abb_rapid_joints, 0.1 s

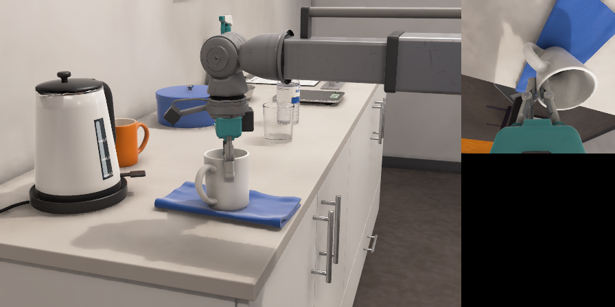R joints 48 148 134 0 -90 -27, 563 -562 84, 0 0 -100, -35 -94 0, 5. Torso joints 660. Camera 962 282 396, -41 -86 -29, -90 43 -1
MoveAbsJ [47.6,147.9,133.6,0.0,-90.2,-27.0], vmax, fine, tool0;
g_MoveTo 5.1;
Set_torso [659.6];

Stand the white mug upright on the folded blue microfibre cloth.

g_MoveTo 29.1;
Set_torso [657.9];
